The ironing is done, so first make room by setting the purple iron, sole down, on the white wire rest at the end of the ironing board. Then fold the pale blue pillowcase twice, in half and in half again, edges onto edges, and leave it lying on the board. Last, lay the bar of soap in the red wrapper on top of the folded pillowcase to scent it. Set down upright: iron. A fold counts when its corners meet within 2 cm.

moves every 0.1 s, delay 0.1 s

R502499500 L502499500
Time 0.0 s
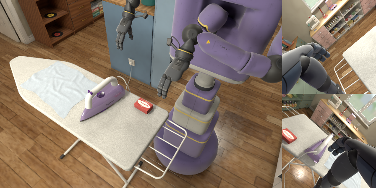C548 R478645473500600500445500417083t517489604i526592607m507592607e483548544 L525634383499600500556500583082t517511604i526408607m507408607e609606375

R501499500
R497499499499501501500
R490500498499504502500
R483501496498506503500e497515505
R477502494498508503500e497522509
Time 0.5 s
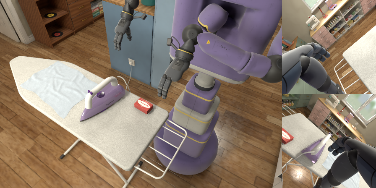C548 R473646472497600499441497420083t517489604i526592607m507592607e482551545 L525634382500600500556500583082t517511604i526408607m507408607e609606375

R473504492497511504500e495528507
R470505490497513504500e493532504
R468506488498513503500e492535501
R468508486499513501500e491537496
R470510483499514500500e490540493
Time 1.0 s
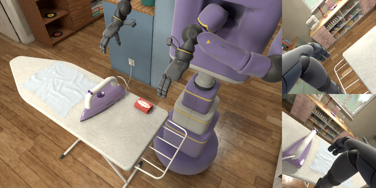C548 R456650466492600496424492436083t517489604i526592607m507592607e478568547 L525634383500600500556500583082t517511604i526408607m507408607e609606375

R473510479500513499500
R478509476501512497500
R483508473502510495500e489536474
R488507469502508494500
R493504465503506493500
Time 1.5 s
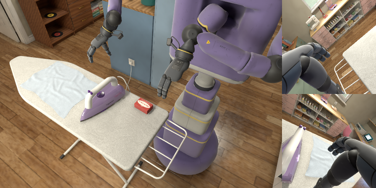C548 R444655452500600499412499453083t517489604i526592607m507592607e473588535 L525633383500600500556500583082t517511604i526408607m507408607e609606375

R499502465504504492500e491524463
R503498466504503493500e492516463
R506495468504501494500e494512464
R508494471503500494500e496509467
R508493475502499495500e497506472
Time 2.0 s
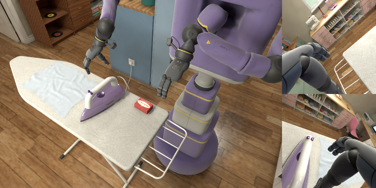C548 R446655434514599506411515457083t517489604i526592607m507592607e469597516 L525634382500600500556500583082t517511604i526408607m507408607e609606375

R507493480502499496500e498504476
R506493486502499497500e499502482
R505495492
R503497497
R502498499500500500500
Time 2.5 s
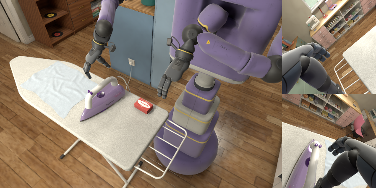C548 R448653427519598509412521456083t517489604i526592607m507592607e469598509 L525634382500600500556500583082t517511604i526408607m507408607e609606375

hold
hold
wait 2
R502498501
R503497502
hold
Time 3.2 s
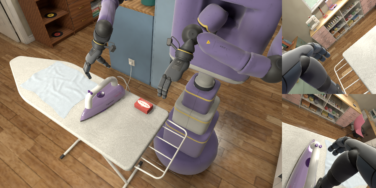C548 R449653427519598509412521456083t517489604i526592607m507592607e469598509 L525634383500600500556500583082t517511604i526408607m507408607e609606375

hold
R502498500
hold
L502498501
Re499502498 Le499502500
hold
R501497501e499505499 L501498500e498503499
Re499507499 Le497504498
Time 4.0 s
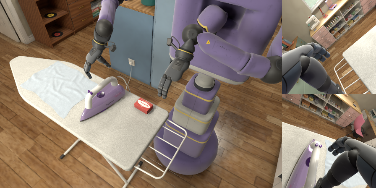C548 R449653427519598509412521456083t517489604i526592607m507592607e469599509 L525633383499600500556500583082t517511604i526408607m507408607e609607375

Re498508499 Le497506498
Re498508499 Le497506498
Re498509498 Le497506498
Re498510498 Le496507498
Re498510498 Le496508498
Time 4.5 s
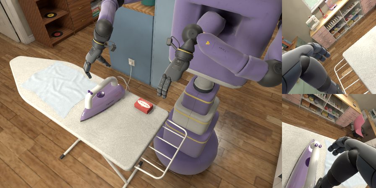C548 R449653427519598509412521456083t517489604i526592607m507592607e468603510 L525633383500600500556500583082t517511604i526408607m507408607e607611374

Re498511498 Le496508498
Re498512498 Le495509498
Re498514497 L502498500e495509498
Re498514497 Le494509498
Re497513497 Le494509498
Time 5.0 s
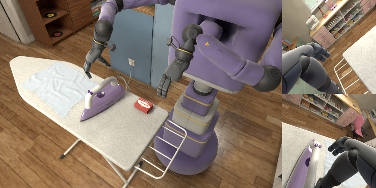C548 R449653427519598509412521456083t517489604i526592607m507592607e467610509 L525633383500600500556500583082t517511604i526408607m507408607e605616372

Re497514497 Le494509498
Re497514496 L501498501e494509498
Re497514496 Le493509498
Re497515495 L502498500e493510498
Re497516495 Le493510498
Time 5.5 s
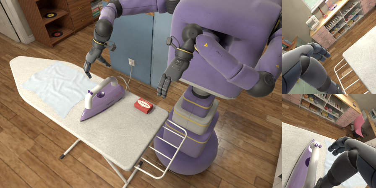C548 R449653427519598509412521456083t517489604i526592607m507592607e465618509 L525633383500600500556500583082t517511604i526408607m507408607e602621371

Re497516495 Le493509498
Re497515494 Le493508498
Re497515494 Le495505496
Re497515494 Le496501495
Re497515493 Le497499494
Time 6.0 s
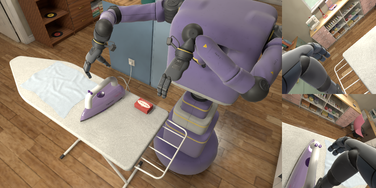C548 R449653427519598509413521456083t517489604i526592607m507592607e463626507 L525633383500600500556500583082t517511604i526408607m507408607e599625369

Re497515493 Le498498494
Re497515492 Le498498495
R501498500e497514492 Le498498496
Re497513493 L501499500e498499496
Re496513492 Le498500496
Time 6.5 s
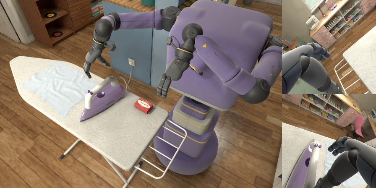C548 R449652427519598509413521456083t517489604i526592607m507592607e462633504 L525633383500600500556500583082t517511604i526408607m507408607e598623367

Re496515491 Le498501497
Re496515490 Le498501497
Re496515490 L502498501500500501500e498502498
R502499501e496514490 Le498502498
Re497511492 Le498501499
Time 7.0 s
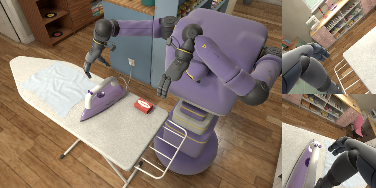C548 R449652427519598509413521456083t517489604i526592607m507592607e460641500 L525633383499600500556500583082t517511604i526408607m507408607e597624365

Re497509492 Le499502500
Re498508493 Le499501500
Re498508493 Le499502499
R501500500e498506494 L501500500e499501500
Re498506494 Le499502500
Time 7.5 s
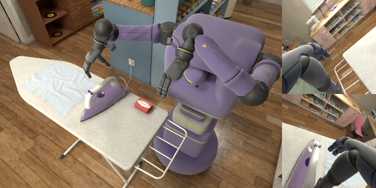C548 R449653427519598509413521456083t517489604i526592607m507592607e459645497 L525633383499600500556500583082t517511604i526408607m507408607e596624365

hold
hold
hold
hold
hold
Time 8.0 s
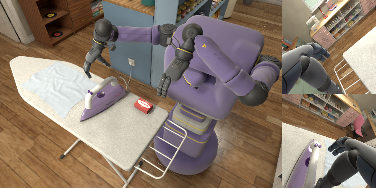C548 R449653427519598509413521456083t517489604i526592607m507592607e458646497 L525633383499600500556500583082t517511604i526408607m507408607e596624365

R500500499500508501500t500509501i500491500m500491500 L508501497e507497495
R500501499500515501500t500511501i500488500m500488500e500492496 L515502493e516494488
R501500498500516500500t500508501i500489500m500489500e500486499 L526503487e528492483
R500499499500517500500t500505500i500496500m500496500e501484499 L536504484e540491480
R500501498500517500500t500504501i500498500e501486496 L546508478e554487478
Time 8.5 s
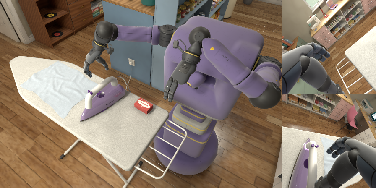C548 R448654426520598505405521478066t517499606i526580607m507580607e458642496 L535636378499600500556501583082t517511604i526408607m507408607e608621358

R500500497500516501500t500512501i500494500m500497500e501485496 L553508474e566484480
R500501498500516501500t500504500i500497500m500499500e502486495 L558510473e573488485
R500501498500517500500t500508500i500493500m500497500e502485495 L559510473e568502488
R499501499500517500500t500495499i500501500m500501500e502486494 L558510473e564517489
R499501498500517501500e502486493 L558510472e563523494
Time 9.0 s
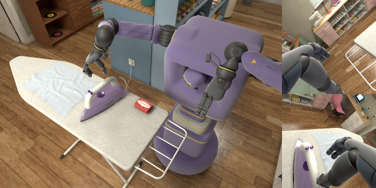C548 R447655424521598499403521509053t517508606i526577607m507577607e459634494 L565641363499600500556501583082t517511604i526408607m507408607e646619350

R500501498500517501500e503487492 L558510472e565524500
R500500499500517500500e503488492 L558510472e563523508
R499500499500516500500e503488492 L554509474
R499501499500516500500e503489490 L549509477501500499500
R499501498499517500500e504487491 L539507482
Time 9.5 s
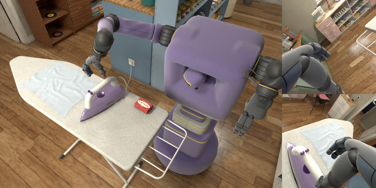C548 R446656423519598492410520539061t517502605i526579607m507579607e461627491 L595647348499600500556500583082t517511604i526408607m507408607e679631356

R499502498500517500500 L529505487
R499501499500516501500e504489490 L518502492
R499501499500515500500 L510500496
R500499500499510500500 L505499499
hold
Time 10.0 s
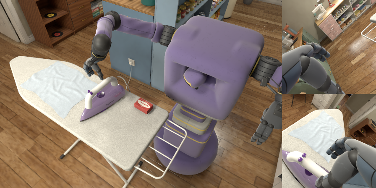C548 R446657421516598487425520563061t517502605i526579607m507579607e463622487 L604649344499600501556500583082t517511604i526408607m507408607e688636360

hold
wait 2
R500499501 L500498501
R500500501 L500498502
L501498502
R500499502
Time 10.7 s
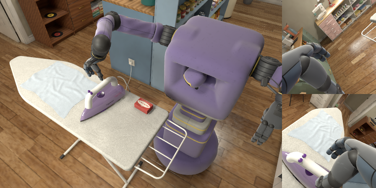C548 R446657421516598487425521563061t517502605i526579607m507579607e462623487 L604649344500600501556500583082t517511604i526408607m507408607e688635360

hold
hold
R501508501500499500500t500504500i500498500m500499500e501497500
R502518502500498500500t500508501i500495500m500498500e501496502
R502523502500497500500t500503500i500498500m500499500e500499502
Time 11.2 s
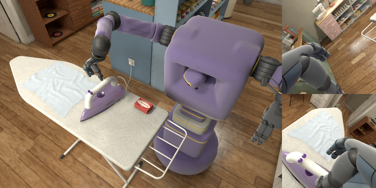C548 R445660422516598487424520562059t517504605i526578607m507578607e463622488 L604649344500600501556500583082t517511604i526408607m507408607e688635360

R502524502500497500500t500498500e500500502
R501522502e499503500
R501517501e498506499
R501515501t500499500e498506498
R501515502
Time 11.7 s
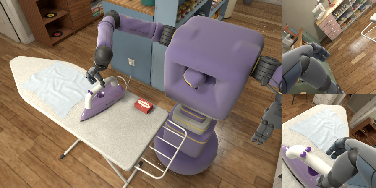C548 R446672422516598488422520560058t517504606i526577607m507577607e462623489 L604648344499600501556500583082t517511604i526408607m507408607e688635361

R501515502
R500513501
R500507501
R501501501
hold
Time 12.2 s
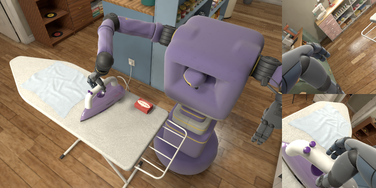C548 R446678422516598488422520560058t517503606i526577607m507577607e461626489 L604649344500600501556500583082t517511604i526408607m507408607e688635361

hold
Rt500505500i500495500m500495500
hold
Ri500495500m500495500
Rt500504500i500495500m500495500
Rt500504500i500495500m500495500
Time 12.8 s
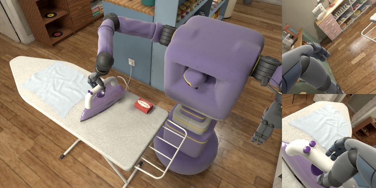C548 R446678422516598488422520560047t517508606i526571607m507571607e461626489 L604649344500600501556500583082t517511604i526408607m507408607e688635361

Rt500504500i500495500m500495500
Rt500504500i500495500m500495500
Rt500504500i500495500m500495500
Rt500504500i500494500m500494500
Rt500504500i500494500m500494500
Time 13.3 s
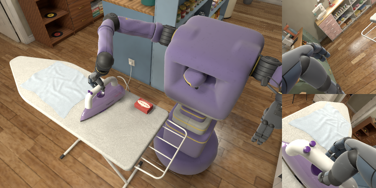C548 R446678422516598488422520560034t517514606i526563607m507563607e461626489 L604649344500600501556500583082t517511604i526408607m507408607e688635361

Rt500499500i500494500m500494500
Rt500499500i500494500m500494500
Ri500494500m500494500
Ri500494500m500494500
Ri500494500m500494500
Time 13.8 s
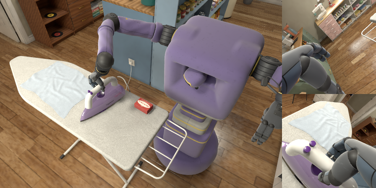C548 R446678422516598488422520560025t517513606i526554607m507554607e461626489 L604649344500600501556500583082t517511604i526408607m507408607e688635361

Ri500494500m500494500
Ri500499500m500494500
Rm500493499
Rt500510499i500495497m500497498
Rt501522496i500487494m500493497
Rt503532491i500481489m500489495
Rt503532489i500479488m500488494
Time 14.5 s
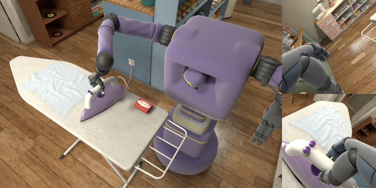C548 R446678422516598488422520560018t517516606i526550607m507550607e461626489 L604649344500600501556500583082t517511604i526408607m507408607e688635361

Rt503532489i500478487m500486493
Rm500486494
Rt503529490i500477487
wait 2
R500490501
R500483501
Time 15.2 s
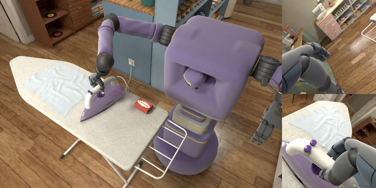C548 R446678422516598489423520560015t517519605i526549607m507549607e461626489 L604649344500600501556500583082t517511604i526408607m507408607e688635361

R500477501
R501474501
R501468501
R501469501
R501479500
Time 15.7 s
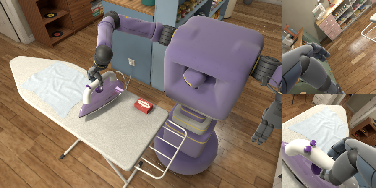C548 R446667422516598488422520560015t516519605i526549608m507549608e462622489 L604648344500600500556500583082t517511604i526408607m507408607e688635361

Re502495496
hold
hold
hold
hold
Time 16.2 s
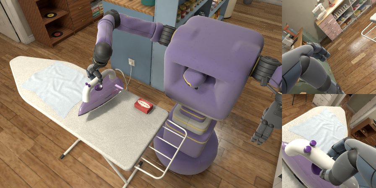C548 R446666422516598488422520560015t516519605i526549608m507549608e463621489 L604648344500600501556500583082t517511604i526408607m507408607e688635361

R502494501
hold
hold
hold
Rt504529490m500485492
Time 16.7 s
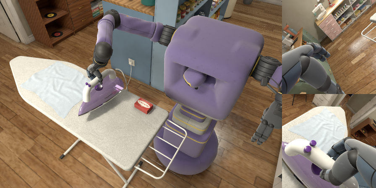C548 R446666422516598488422520560015t516519605i526549608m507549608e463621489 L604648344500600501556500583082t517511604i526408607m507408607e688635361

R506491498
R514486492e504492488
R524482485e509482482
R533481479500499500500e512478477
R538483474e513481471
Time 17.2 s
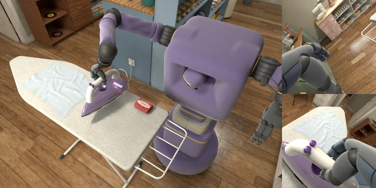C548 R455661416516598488422520559015t516519605i526549608m507549608e466615483 L604648344500600500556500583082t517511604i526408607m507408607e688636360

R540488472500499499500e517480467
R541493471e519482465
R541494471499499500500e518489464
R542494471499499500500e519493463
R542496471e524490463
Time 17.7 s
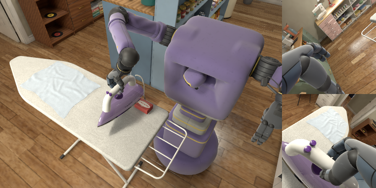C548 R477659399516598488421520558015t516519605i526549608m507549608e476607465 L604649344500600501556500583082t517511604i526408607m507408607e688636360

R540497472500499500500e528489464
R539498473e527494466
R538500474499499499500e525500467
R537501473e526503467
R536502474499499500500e527507466
